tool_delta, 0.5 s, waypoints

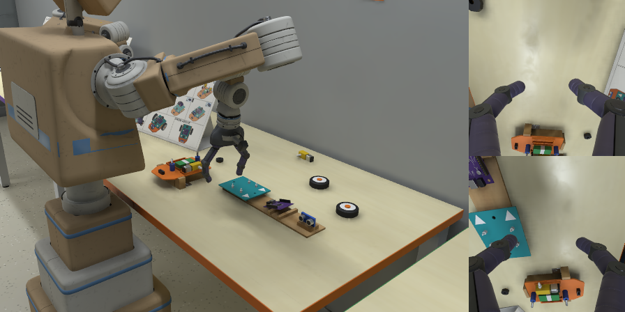R -21 510 1105, -7 99 12, -88 0 -48, 74, tips 0 -46 146, 0 45 147. L -356 507 1524, 11 99 -9, 66 0 75, 55, tips 0 36 146, 0 -36 147. Base. Camera 613, 0 38 92, 100 -1 0

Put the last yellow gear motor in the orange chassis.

R500500500500500500501t500499500 L500500500500500500501t500500500i500499500 B494466428
